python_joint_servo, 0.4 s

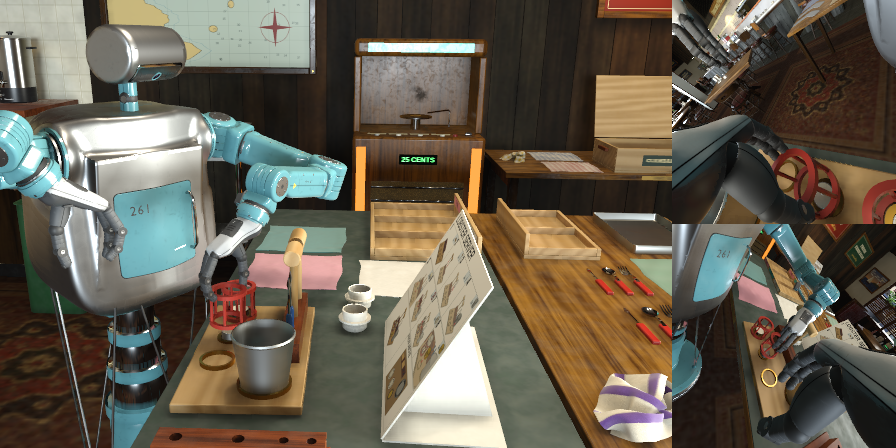R joints 109 80 -85 114 125 -78 -45, 377 -299 263, 0 0 -100, 17 99 0, 50, tips 16 14 125, 21 80 126, 4 79 125. L joints 78 23 -76 105 84 -65 -13, 400 -35 131, -1 0 -100, 1 100 0, 67, tips 15 -5 125, 21 -86 125, 4 -88 125. Torso joints 326. Base. Camera 1290 -779 601, -61 74 -28, 77 64 1
right.servo_j([1.896, 1.402, -1.488, 1.985, 2.176, -1.362, -0.787])
right.gripper.move(0.050)
right.move_thumb(0.016, 0.014, 0.125)
right.move_index(0.021, 0.080, 0.126)
right.move_middle(0.004, 0.079, 0.125)
left.servo_j([1.362, 0.403, -1.322, 1.837, 1.459, -1.132, -0.227])
left.gripper.move(0.067)
left.move_thumb(0.015, -0.005, 0.125)
left.move_index(0.021, -0.086, 0.125)
left.move_middle(0.004, -0.088, 0.125)
torso.move(0.326)
base.move(0.000, 0.000, 0.000)

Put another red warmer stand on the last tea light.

left.servo_j([1.322, 0.404, -1.344, 1.826, 1.421, -1.101, -0.245])
left.gripper.move(0.052)
left.move_thumb(0.015, -0.017, 0.125)
left.move_index(0.021, -0.076, 0.125)
left.move_middle(0.004, -0.085, 0.125)
